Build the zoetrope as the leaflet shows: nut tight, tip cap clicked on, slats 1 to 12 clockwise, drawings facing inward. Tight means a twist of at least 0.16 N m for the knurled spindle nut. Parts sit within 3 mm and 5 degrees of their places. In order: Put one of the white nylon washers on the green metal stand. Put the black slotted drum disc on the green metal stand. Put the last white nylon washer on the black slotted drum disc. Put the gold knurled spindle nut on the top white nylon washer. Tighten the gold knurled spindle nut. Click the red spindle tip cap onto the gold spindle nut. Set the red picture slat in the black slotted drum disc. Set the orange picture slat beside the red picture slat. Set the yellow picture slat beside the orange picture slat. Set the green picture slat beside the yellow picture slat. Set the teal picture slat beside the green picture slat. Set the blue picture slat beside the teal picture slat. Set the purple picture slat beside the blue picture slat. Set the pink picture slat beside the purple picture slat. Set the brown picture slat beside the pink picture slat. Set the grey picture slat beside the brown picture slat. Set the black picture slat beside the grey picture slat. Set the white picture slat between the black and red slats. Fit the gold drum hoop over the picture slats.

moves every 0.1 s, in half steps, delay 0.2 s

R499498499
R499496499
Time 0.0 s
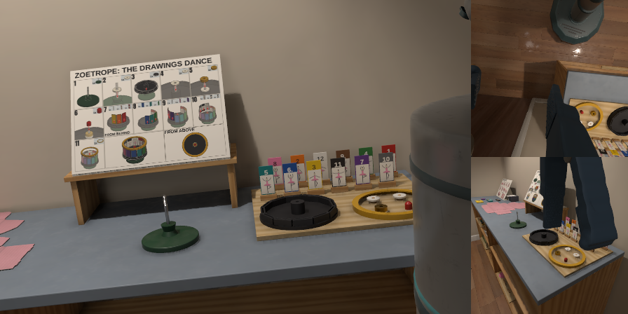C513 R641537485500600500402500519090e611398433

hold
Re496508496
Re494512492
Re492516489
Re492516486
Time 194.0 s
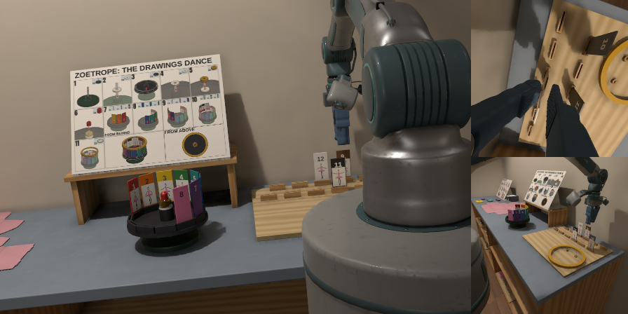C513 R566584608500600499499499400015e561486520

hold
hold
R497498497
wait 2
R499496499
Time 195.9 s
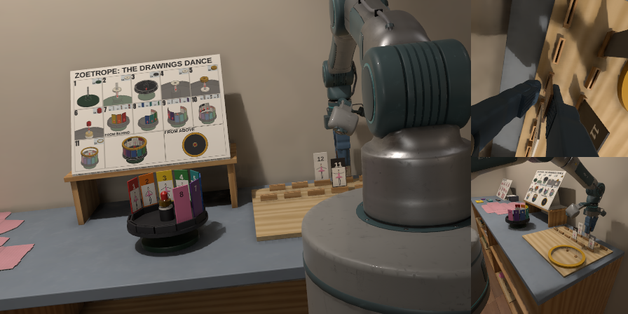C513 R565600610500600500499500400015e561495523

R500498497500500500485
hold
hold
hold
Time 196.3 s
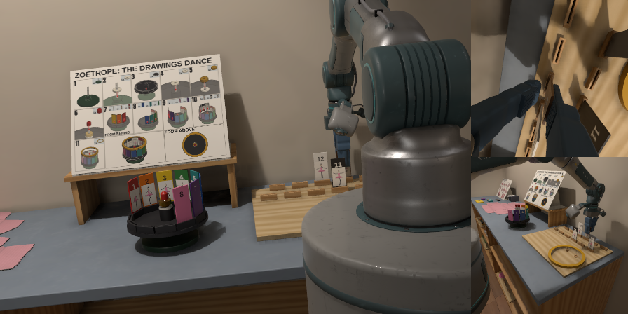C513 R565601610500600500499500400007e561496523

hold
hold
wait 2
R500492497
R499486499
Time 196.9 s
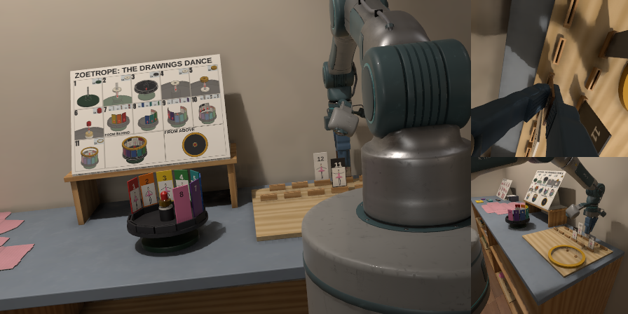C513 R565601610500600500499500400001e561496523

R499482499
R500480497
R500478497
R500474497
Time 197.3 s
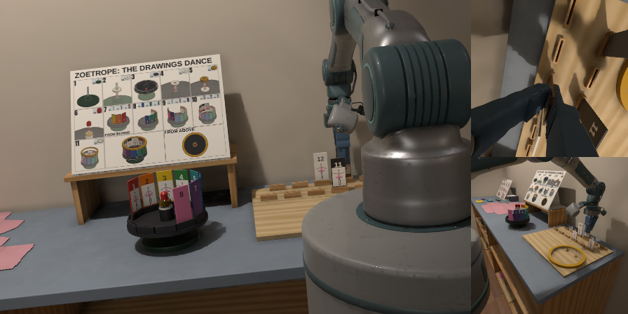C513 R565598610500600500499500400001e561494523

R500460497
R500444497
R500424497
R500412497
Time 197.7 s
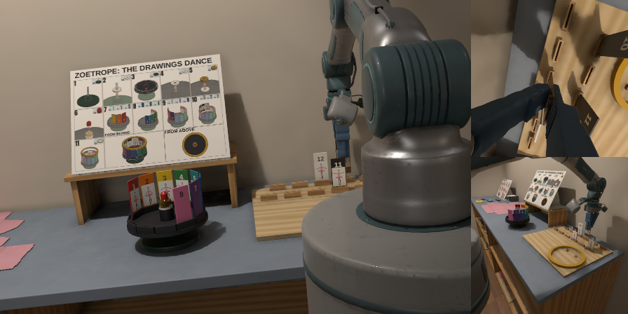C513 R565591610500600501499501400001e561490521

R499418499
R499438499
R499466499
R500486497
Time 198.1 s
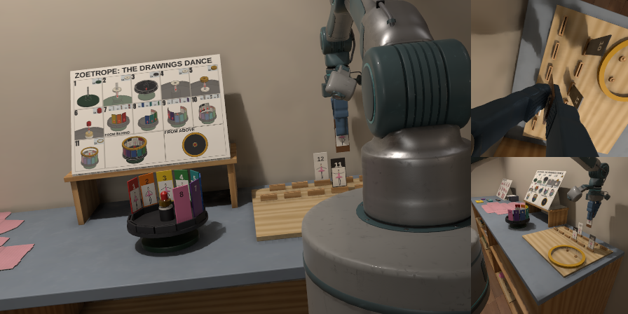C513 R565575610500600501499501400001e561483519

hold
hold
R496482493500510500500
R486468486500524500500
R453462462500542500500
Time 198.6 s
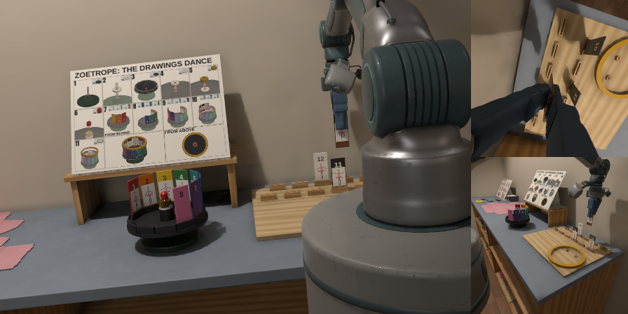C513 R565574610500600500498500400001e561482518

R419466436500556500500
R395466421500566500500
R387466415500572500500
R386468414499574501500
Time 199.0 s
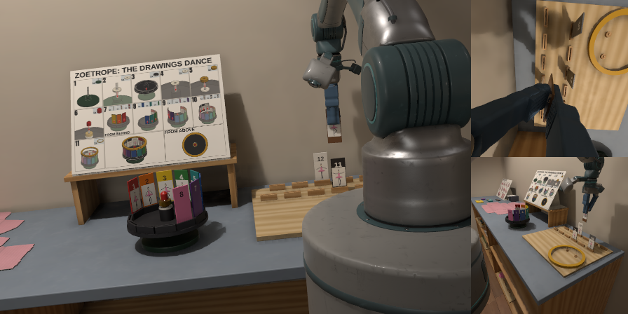C513 R554567601500600501466501406001e554467509

R386468411499574501500
R386466411497574503500
R384468412499574501500
R386470414499574501500
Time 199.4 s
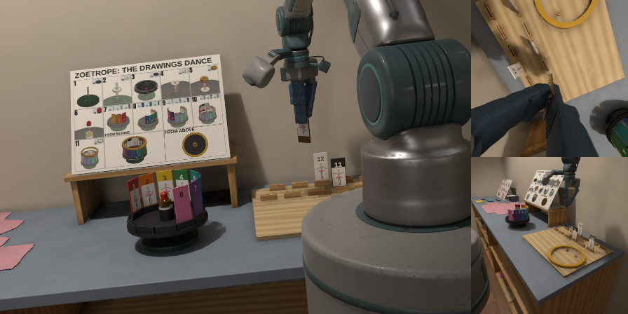C513 R531561583501600501423501437001e543453497

R384474412499574501500
R386476411500574503500
R386482411499574501500
R386486411499574501500
